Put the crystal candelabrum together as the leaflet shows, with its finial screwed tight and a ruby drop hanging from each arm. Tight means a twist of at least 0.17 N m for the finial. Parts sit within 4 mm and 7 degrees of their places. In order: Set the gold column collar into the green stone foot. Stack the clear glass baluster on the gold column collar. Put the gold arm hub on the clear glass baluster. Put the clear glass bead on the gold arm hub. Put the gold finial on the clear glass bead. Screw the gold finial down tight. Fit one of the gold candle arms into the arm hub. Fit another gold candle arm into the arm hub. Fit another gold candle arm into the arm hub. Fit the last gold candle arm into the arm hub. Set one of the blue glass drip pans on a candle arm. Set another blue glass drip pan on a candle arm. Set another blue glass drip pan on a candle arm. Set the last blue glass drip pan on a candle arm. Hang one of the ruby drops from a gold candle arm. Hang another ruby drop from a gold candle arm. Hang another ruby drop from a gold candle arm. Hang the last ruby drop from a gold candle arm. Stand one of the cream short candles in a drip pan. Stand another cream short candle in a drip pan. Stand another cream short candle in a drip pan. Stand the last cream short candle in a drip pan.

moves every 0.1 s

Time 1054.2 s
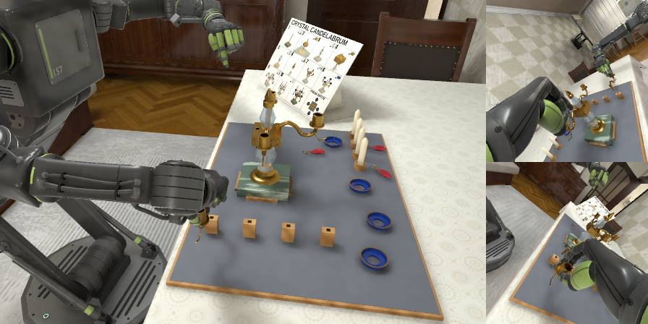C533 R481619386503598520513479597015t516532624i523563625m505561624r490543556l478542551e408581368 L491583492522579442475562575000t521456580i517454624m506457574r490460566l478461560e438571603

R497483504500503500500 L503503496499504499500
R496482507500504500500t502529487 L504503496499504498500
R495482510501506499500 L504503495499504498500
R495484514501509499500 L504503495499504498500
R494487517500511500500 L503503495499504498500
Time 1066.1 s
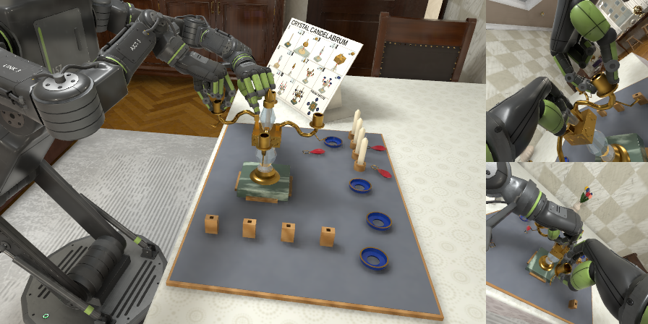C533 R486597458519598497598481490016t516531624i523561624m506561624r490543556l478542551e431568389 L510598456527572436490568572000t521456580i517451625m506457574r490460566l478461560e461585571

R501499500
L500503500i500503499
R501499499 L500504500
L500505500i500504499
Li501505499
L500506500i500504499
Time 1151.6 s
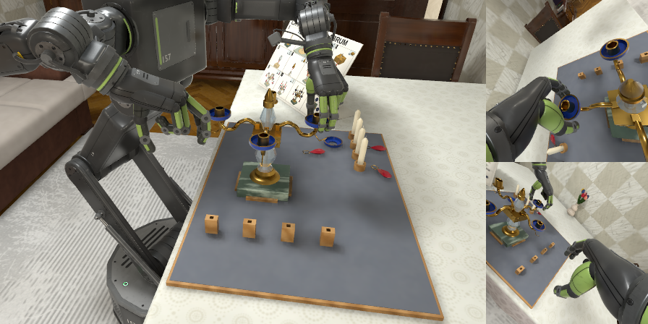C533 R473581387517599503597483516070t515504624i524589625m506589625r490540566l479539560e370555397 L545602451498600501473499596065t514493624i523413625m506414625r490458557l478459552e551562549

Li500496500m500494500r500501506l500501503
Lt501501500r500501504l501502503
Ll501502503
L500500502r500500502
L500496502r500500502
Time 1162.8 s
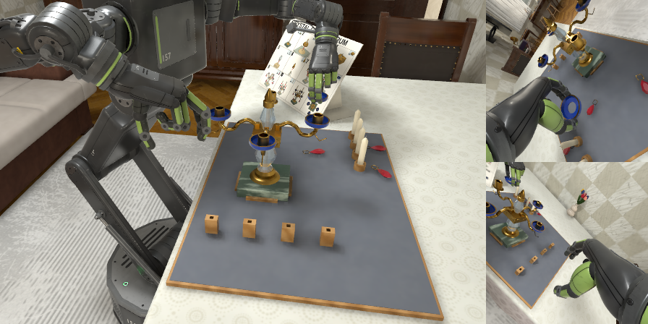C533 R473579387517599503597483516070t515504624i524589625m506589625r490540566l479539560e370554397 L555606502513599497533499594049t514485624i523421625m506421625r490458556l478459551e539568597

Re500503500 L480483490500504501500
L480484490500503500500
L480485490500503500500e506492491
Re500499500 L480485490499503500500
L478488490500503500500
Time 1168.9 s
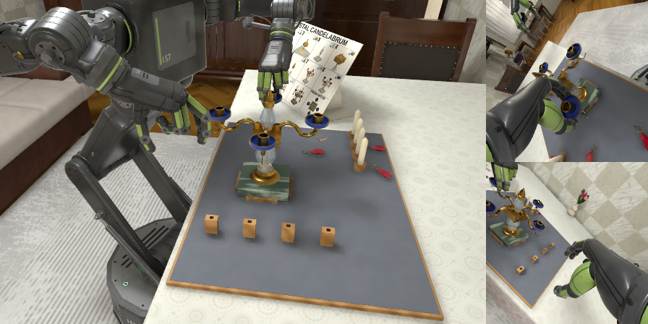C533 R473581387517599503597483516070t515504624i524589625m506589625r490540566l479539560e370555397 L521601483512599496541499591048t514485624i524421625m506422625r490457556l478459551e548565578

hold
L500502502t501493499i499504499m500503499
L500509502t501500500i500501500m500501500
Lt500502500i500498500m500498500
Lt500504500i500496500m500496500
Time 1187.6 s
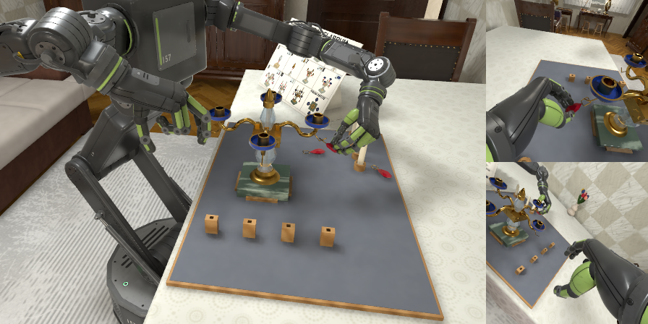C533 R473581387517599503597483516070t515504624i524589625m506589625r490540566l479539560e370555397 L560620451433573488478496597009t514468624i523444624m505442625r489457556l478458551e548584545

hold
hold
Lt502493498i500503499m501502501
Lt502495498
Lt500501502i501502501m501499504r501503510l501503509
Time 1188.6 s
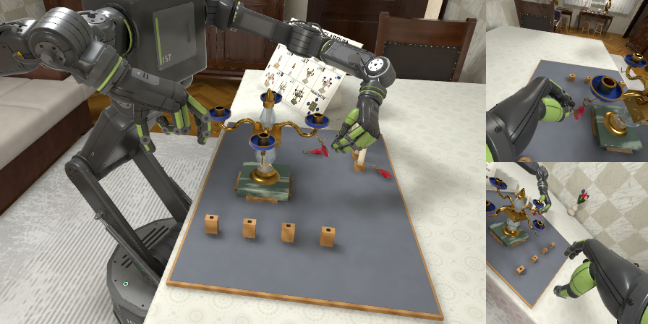C533 R473581387517599503597483516070t515504624i524589625m506589625r490540566l479539560e370555397 L560620451433573488478496597000t515458625i523449625m506450625r490460566l479461559e548584545

Lt501488495i499506497m500506497r500500497l501500497
Li499506498l501500497
Lr500500498
Lt500495498i499501500m499501499
Lt500507500i500491501m500491500r500500501l500500501
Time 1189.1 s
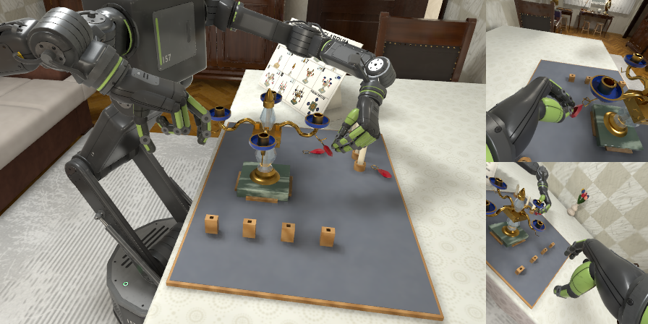C533 R473581387517599503597483516070t515504624i524589625m506589625r490540566l479539560e370555397 L560620451433573488478496597000t516457624i524448625m506449625r491460562l479461556e548584545

Lt499517500i501484500m501484500r500500502l500500503
Lt499518501i500484500m500483501
Lr500500502
Lm499495500l500500501
hold
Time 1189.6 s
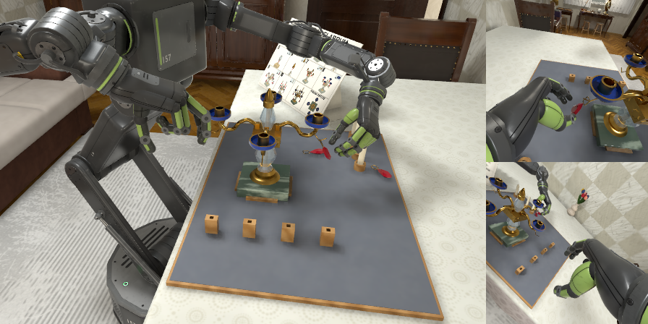C533 R473581387517599503597483516070t515504624i524589625m506589625r490540566l479539560e370555397 L560620451433573488478496597029t515476624i524431626m506431625r491460565l479461559e548584545

hold
hold
Lt500503500i500497500m500497500
Lt500508500i500492500m500492500
hold
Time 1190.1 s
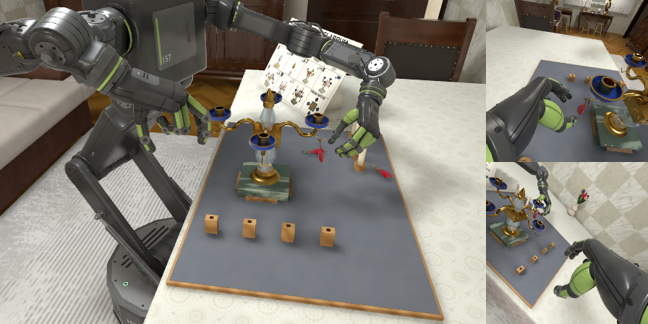C533 R473581387517599503597483516070t515504624i524589625m506589625r490540566l479539560e370555397 L560620451433573488478496597040t515481625i524426626m506425625r491460565l479461560e548584545

Li500495500
hold
hold
hold
hold
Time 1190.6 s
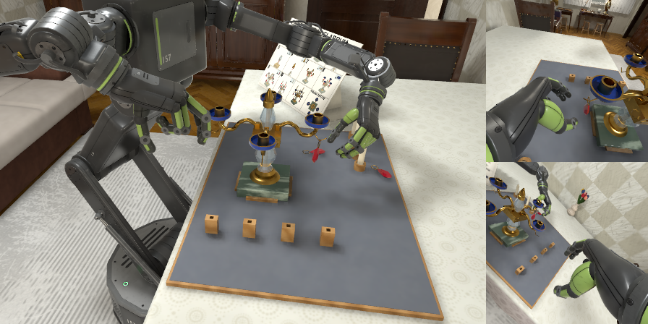C533 R473581387517599503597483516070t515504624i524589625m506589625r490540566l479539560e370555397 L560620451433573488478496597046t515484625i524423626m506423625r491460565l479461560e548584545

hold
hold
hold
hold
hold
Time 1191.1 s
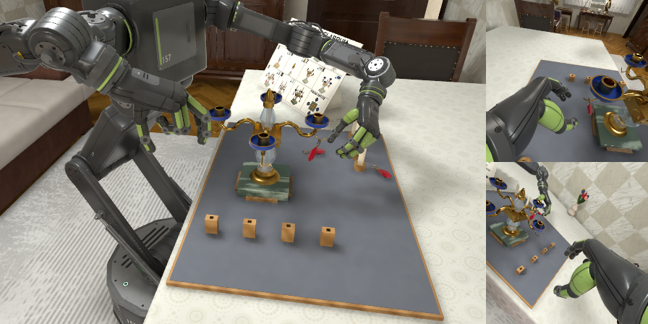C533 R473581387517599503597483516070t515504624i524589625m506589625r490540566l479539560e370555397 L560620451433573488478496597046t515484625i524423626m506423625r491460565l479461560e548584545

hold
hold
hold
hold
hold
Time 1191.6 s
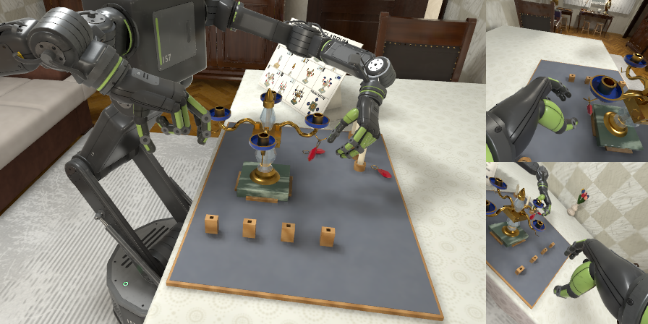C533 R473581387517599503597483516070t515504624i524589625m506589625r490540566l479539560e370555397 L560620451433573488478496597046t515484625i524423626m506423625r491460565l479461560e548584545

hold
hold
hold
hold
hold
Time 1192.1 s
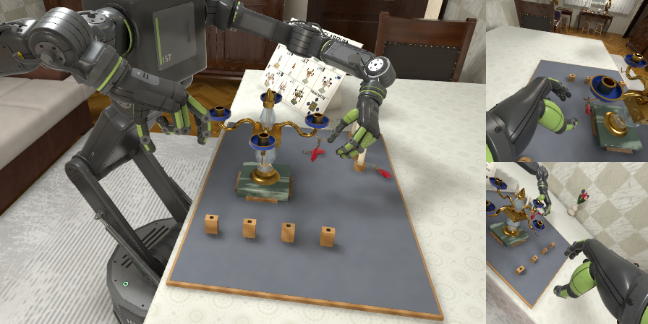C533 R473581387517599503597483516070t515504624i524589625m506589625r490540566l479539560e370555397 L560620451433573488478496597046t515484625i524423626m506423625r491460565l479461560e548584545

hold
hold
hold
hold
hold
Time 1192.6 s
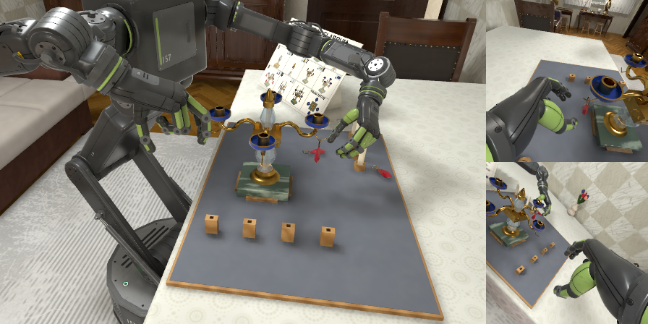C533 R473581387517599503597483516070t515504624i524589625m506589625r490540566l479539560e370555397 L560620451433573488478496597046t515484625i524423626m506423625r491460565l479461560e548584545

hold
hold
L502498503
L505494504500500499500
L510488506501500498500
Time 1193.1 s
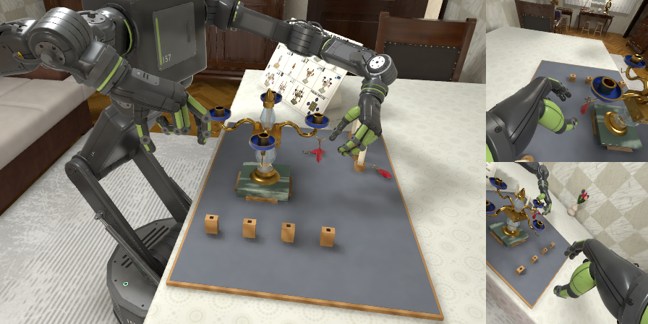C533 R473581387517599503597483516070t515504624i524589625m506589625r490540566l479539560e370555397 L562618452434574488478496597046t515484625i524423626m506423625r491460565l479461560e548583545

L514484509501500496500
L514482513501501493500e505480508
L511482518501502491500
L507484523501502488500
L504487526502502485500
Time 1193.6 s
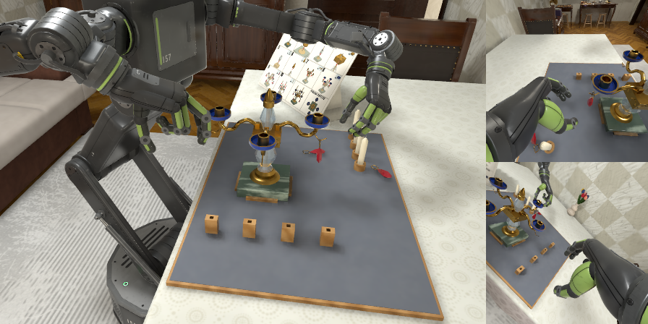C533 R473581387517599503597483516070t515504624i524589625m506589625r490540566l479539560e370554397 L568609461447584491479497598046t515484625i524423626m506423625r491460565l479461560e550575552

L502488527502502484500
L501490527502503484500
L498495528502503485500
L496500529502502485500
L493508529502502486500e495491532
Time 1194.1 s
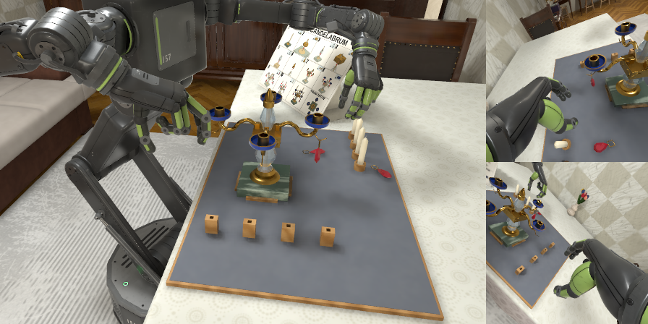C533 R473581387517599503597483516070t515504624i524589625m506589625r490540566l479539560e370555397 L569606476474596496483499599046t515484625i524423626m506423625r491460565l479461560e550570569

L491515529502502488500
L488520529502502489500
L486523528502502490500
L486526526501502491500
L488530523501501492500t500501500i500499500m500499500
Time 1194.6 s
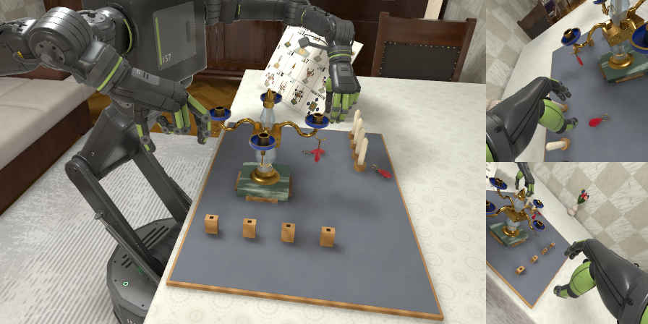C533 R473581387517599503597483516070t515504624i524589625m506589625r490540566l479539560e370555397 L563618490493600500486499599046t515484625i524423626m506423625r491460565l479461560e545571586

L490534518501501494500
L492536513501501496500t500502500i500498500m500498500
L495542508i500499500m500499500
L497540504500500499500i500499500m500499500e498508501
L499531502
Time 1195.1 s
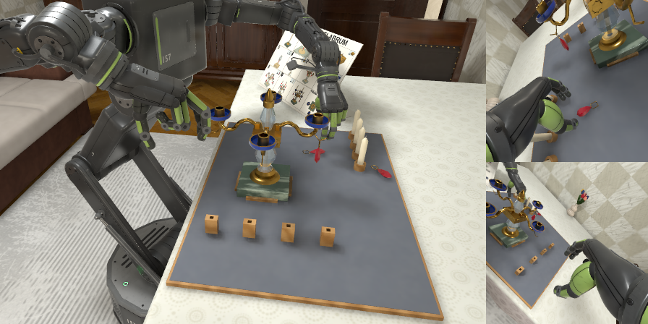C533 R473579387517599503597483516070t515504624i524589625m506589625r490540566l479539560e370555396 L561634495498600501487499599050t514486625i524421626m506421625r491460565l479461560e541575591

L499521502
hold
hold
L500507501
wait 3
L500508501
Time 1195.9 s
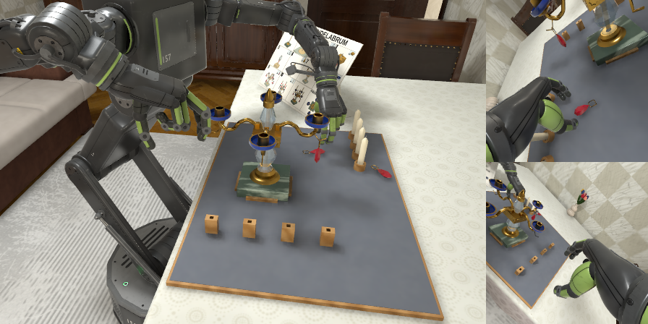C533 R473579387517599503597483516070t515504624i524589625m506589625r490540566l479539560e370555396 L561636495499600501487499599050t514486625i524421626m506421625r491460565l479461560e541576591

L499510500
L499511500
L500511500
hold
L499508501
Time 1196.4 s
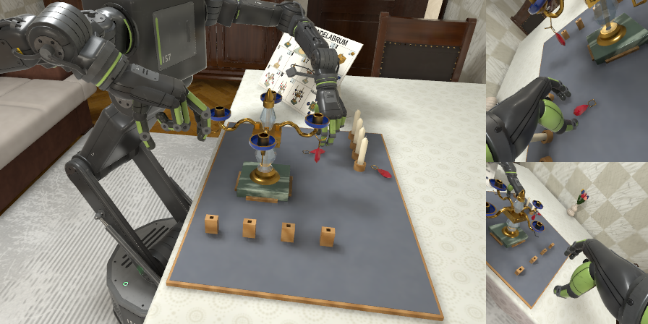C533 R473579387517599503597483516070t515504624i524589625m506589625r490540566l479539560e370555396 L561638495498600501487499599050t514486625i524421626m506421625r491460565l479461560e541577591

hold
hold
Li500499500
Lt500506501i498493501m499510496
Lt500515501i495483501m499525482
Lt500521499i494478499m499532464
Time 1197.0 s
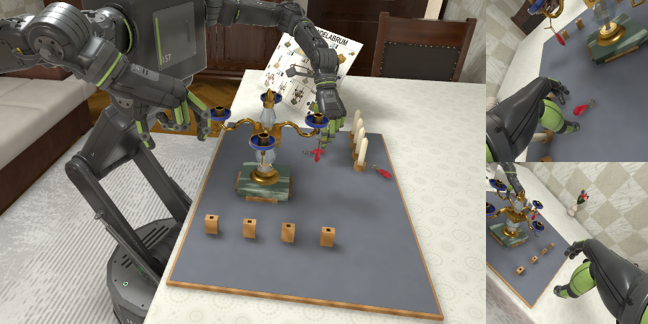C533 R473579387517599503597483516070t515504624i524589625m506589625r490540566l479539560e370555396 L560638495498600501487499599058t514497626i520407627m505441612r491460565l479461560e541577591

Lt501519498i494483497m501523461
Li498491498m500509472
Li498497499m501501487
Lm500500494
hold
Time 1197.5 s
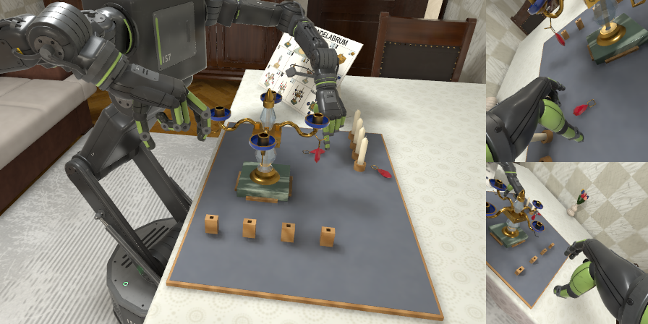C533 R473579387517599503597483516070t515504624i524589625m506589625r490540566l479539560e370555396 L560638495499600501487499599071t515512623i516395624m506456575r491460565l479461560e541577591

hold
L500508501t500494502i500502501
L500509501t500489503i500507502m500500498r499500499l500500499
L499511501t500486501i500510501m501500500r499500501l500501500
L499513500i499514498r500500501
L499514500t499495497i499511494m500500501
